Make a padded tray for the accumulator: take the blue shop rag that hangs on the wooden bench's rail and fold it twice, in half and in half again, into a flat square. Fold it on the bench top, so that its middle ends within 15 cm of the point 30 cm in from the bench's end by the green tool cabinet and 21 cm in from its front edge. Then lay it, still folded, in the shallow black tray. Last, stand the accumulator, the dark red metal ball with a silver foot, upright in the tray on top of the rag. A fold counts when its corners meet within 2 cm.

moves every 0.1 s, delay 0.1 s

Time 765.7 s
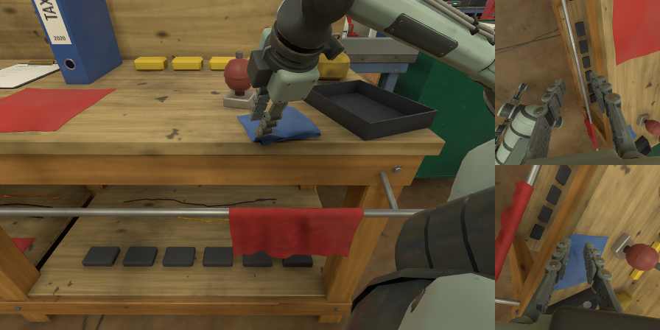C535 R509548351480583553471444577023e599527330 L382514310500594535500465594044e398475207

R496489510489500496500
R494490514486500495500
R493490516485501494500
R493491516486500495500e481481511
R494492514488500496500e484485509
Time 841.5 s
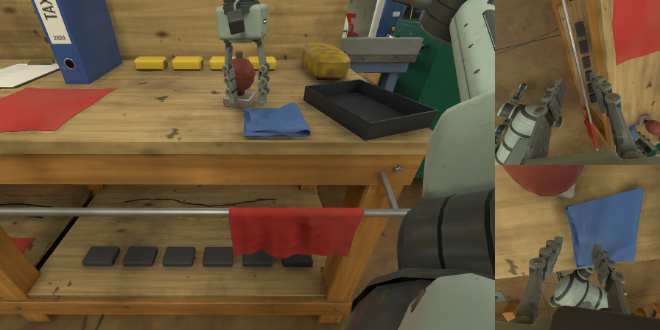C535 R503545377507600500596493472052e573502342 L382514310500594535500465594044e398475207

R501501499499483499500
R501501499499485499500
R501501498499487500500
R501501499500491500500
R500500500500495500500
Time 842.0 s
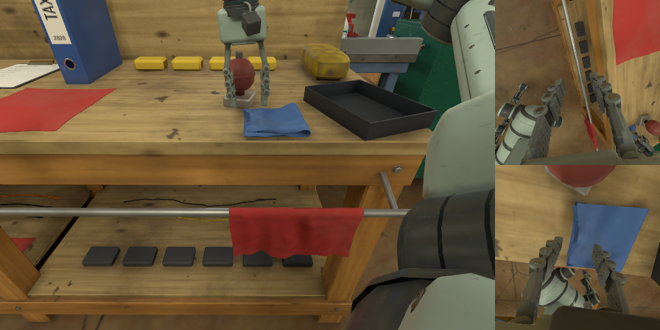C535 R503546376508600500600492500052e574503342 L382514310500594535500465594044e398475207

R500500500500497500500
hold
hold
hold
R500504500500501499495
R501509499
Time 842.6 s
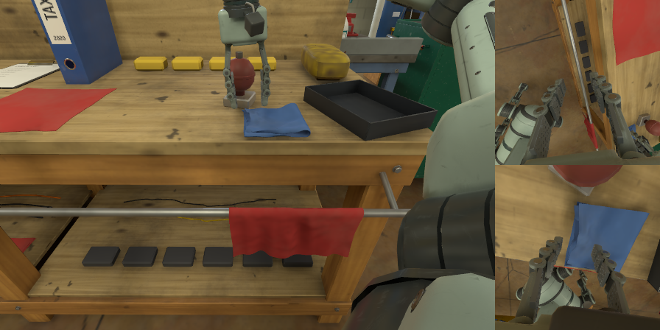C535 R503546376508600501600492504052e574503342 L382514310500594535500465594044e398475207

R501515499
R501519499
R501518499
R501514500
R500509500
